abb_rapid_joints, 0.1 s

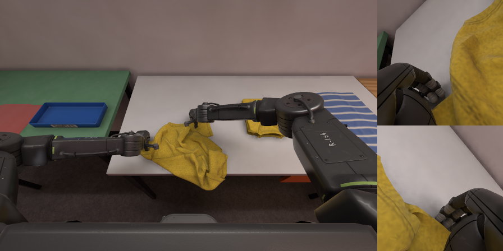R joints 76 17 -115 76 39 -40 77, 585 -25 836, 0 1 -100, 96 29 0, 45, tips 12 11 104, 18 68 105, 3 69 105, -10 69 103, -23 71 91. L joints 63 51 -106 114 16 -64 98, 459 195 835, 0 0 -100, -99 -13 0, 45, tips 13 -11 104, 18 -68 105, 3 -68 105, -10 -69 102, -23 -70 92. Torso joints 793. Base. Head 0 54. Camera 127 1 1453, 58 0 -81, 0 -100 0
T_ROB_R: MoveAbsJ [75.9,17.1,-115.2,75.9,39.2,-39.8,76.8], vmax, fine, tool0;
T_ROB_R: g_MoveTo 45.2;
T_ROB_R: Set_thumb [12.4,10.5,104.1];
T_ROB_R: Set_index [17.7,68.1,105.1];
T_ROB_R: Set_middle [3.2,68.5,105.3];
T_ROB_R: Set_ring [-10.0,69.0,102.5];
T_ROB_R: Set_little [-22.8,70.7,91.3];
T_ROB_L: MoveAbsJ [62.8,51.4,-105.6,113.6,15.5,-64.1,98.0], vmax, fine, tool0;
T_ROB_L: g_MoveTo 44.9;
T_ROB_L: Set_thumb [12.6,-10.5,104.3];
T_ROB_L: Set_index [17.6,-67.9,105.4];
T_ROB_L: Set_middle [3.4,-68.2,104.8];
T_ROB_L: Set_ring [-10.4,-69.0,102.2];
T_ROB_L: Set_little [-23.4,-70.1,91.8];
Set_torso [793.4];
Set_base [0.0,0.0,0.0];
Set_head [0.1,54.4];

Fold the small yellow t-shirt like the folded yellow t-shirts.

T_ROB_R: MoveAbsJ [75.6,17.0,-115.1,75.5,39.0,-39.6,76.9], vmax, fine, tool0;
T_ROB_R: Set_thumb [12.2,10.4,104.1];
T_ROB_R: Set_index [17.7,68.2,105.1];
T_ROB_R: Set_middle [3.2,68.9,105.2];
T_ROB_R: Set_ring [-10.0,68.5,102.5];
T_ROB_R: Set_little [-22.7,70.6,91.3];
T_ROB_L: MoveAbsJ [62.6,51.4,-105.6,113.4,15.3,-63.9,98.1], vmax, fine, tool0;
T_ROB_L: g_MoveTo 45.4;
T_ROB_L: Set_thumb [12.7,-10.1,104.2];
T_ROB_L: Set_index [17.6,-68.5,105.1];
T_ROB_L: Set_middle [3.4,-68.3,104.8];
T_ROB_L: Set_ring [-10.4,-68.8,102.1];
T_ROB_L: Set_little [-22.6,-70.6,91.5];
Set_base [0.1,0.0,0.0];
